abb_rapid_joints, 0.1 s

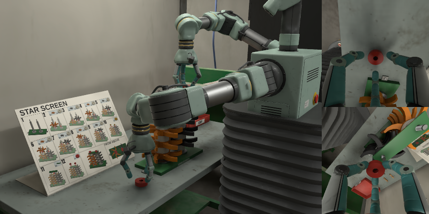R joints 119 0 -95 93 -92 102 -139, 394 90 1077, -1 -1 -100, 96 29 -1, 37, tips 0 -26 146, 23 13 146, -23 13 146. L joints 69 82 -85 121 -129 93 54, 346 424 824, 0 0 -100, 74 67 0, 60, tips 0 38 147, 33 -19 147, -33 -19 147. Torso joints 329. Base. Camera -348 1234 1331, 59 -77 -25, -80 -61 1
T_ROB_R: MoveAbsJ [119.1,0.5,-95.4,92.6,-92.3,101.8,-139.0], vmax, fine, tool0;
T_ROB_R: g_MoveTo 36.7;
T_ROB_R: Set_thumb [0.0,-25.9,145.7];
T_ROB_R: Set_index [22.9,13.2,146.2];
T_ROB_R: Set_middle [-23.5,13.0,146.1];
T_ROB_L: MoveAbsJ [69.1,81.8,-85.2,121.0,-128.9,93.3,54.2], vmax, fine, tool0;
T_ROB_L: g_MoveTo 60.3;
T_ROB_L: Set_thumb [0.0,38.2,146.5];
T_ROB_L: Set_index [33.1,-18.9,146.9];
T_ROB_L: Set_middle [-33.1,-19.0,146.7];
Set_torso [329.2];
Set_base [0.0,0.0,0.0];

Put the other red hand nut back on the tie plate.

T_ROB_R: MoveAbsJ [118.1,-3.6,-96.2,87.6,-92.8,101.0,-147.0], vmax, fine, tool0;
T_ROB_R: g_MoveTo 21.6;
T_ROB_R: Set_thumb [0.0,-9.9,139.2];
T_ROB_R: Set_index [0.4,1.2,135.2];
T_ROB_R: Set_middle [-0.5,2.0,135.1];
T_ROB_L: MoveAbsJ [69.0,81.8,-85.2,121.3,-129.1,93.2,54.6], vmax, fine, tool0;
T_ROB_L: g_MoveTo 60.5;
T_ROB_L: Set_thumb [0.0,38.0,146.9];
T_ROB_L: Set_index [33.5,-18.8,147.0];
T_ROB_L: Set_middle [-33.5,-18.9,146.8];
Set_base [0.1,0.2,0.0];
